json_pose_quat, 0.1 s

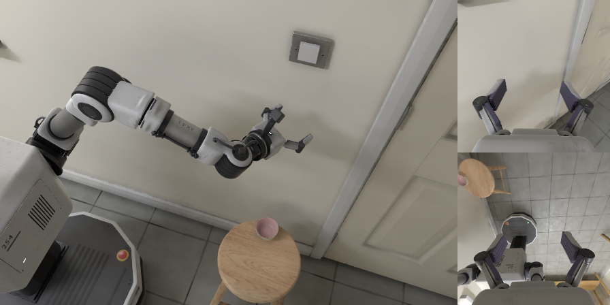R 564 -248 1138, 0 0 -100, 0 -100 0, 96. L 709 410 1033, 46 85 -26, 85 -50 -15, 96. Camera 755 -226 1844, -18 52 -84, 95 32 0
{"right": {"position": [0.564, -0.248, 1.138], "rotation": [0.000, 1.000, 0.000, -0.001], "gripper": 0.096}, "left": {"position": [0.709, 0.410, 1.033], "rotation": [0.353, -0.711, -0.353, -0.496], "gripper": 0.096}}

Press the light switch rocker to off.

{"left": {"position": [0.709, 0.417, 1.084], "rotation": [0.404, -0.646, -0.365, -0.535]}}
